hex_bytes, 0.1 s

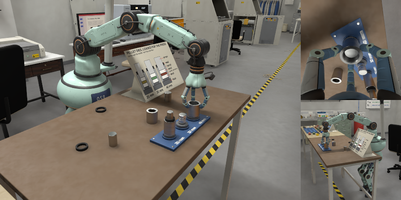R 198 427 959, 0 100 1, -5 1 -100, 51, tips 0 -32 146, 30 16 146, -29 17 146. Base. Camera 511, 0 39 92, 100 0 0

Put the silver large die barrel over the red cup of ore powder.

7FE800822800800800BF68007758408B2865873754854872800800800
